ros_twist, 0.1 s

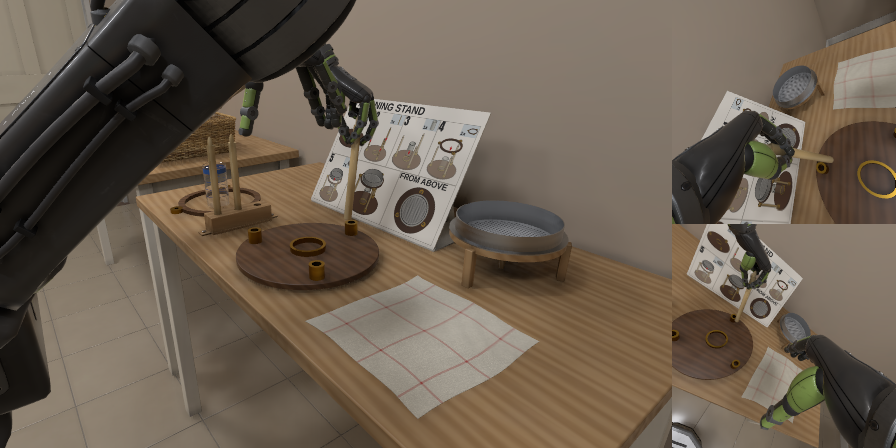R 421 -65 300, 0 0 -100, 100 0 0, 96, tips 15 -12 123, 21 106 124, 4 106 125, -13 107 122, -28 104 102. L 664 114 222, 0 0 -100, -64 77 0, 0, tips 13 -41 123, 22 -47 122, 5 -65 128, -10 -43 57, -21 -41 52. Base. Camera 133 -587 395, 53 76 -38, 82 -58 -1

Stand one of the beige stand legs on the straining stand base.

right_twist: {linear: {x: 0.000, y: 0.000, z: 0.000}, angular: {x: 0.00, y: 0.00, z: 0.00}}
right_gripper: {position: 0.096}
right_thumb: {thumb_x: 0.000, thumb_y: 0.000, thumb_z: 0.000}
right_index: {index_x: 0.000, index_y: 0.000, index_z: 0.000}
right_middle: {middle_x: 0.000, middle_y: 0.000, middle_z: 0.000}
right_ring: {ring_x: 0.000, ring_y: 0.000, ring_z: 0.000}
right_little: {little_x: 0.000, little_y: 0.000, little_z: 0.000}
left_twist: {linear: {x: 0.008, y: 0.005, z: -0.002}, angular: {x: 0.04, y: -0.11, z: 0.00}}
left_gripper: {position: 0.000}
left_thumb: {thumb_x: 0.000, thumb_y: 0.000, thumb_z: 0.000}
left_index: {index_x: 0.000, index_y: 0.000, index_z: 0.000}
left_middle: {middle_x: 0.000, middle_y: 0.000, middle_z: 0.000}
left_ring: {ring_x: 0.000, ring_y: 0.000, ring_z: 0.000}
left_little: {little_x: 0.000, little_y: 0.000, little_z: 0.000}
cmd_vel: {linear: {x: 0.000, y: 0.000}, angular: {z: 0.00}}
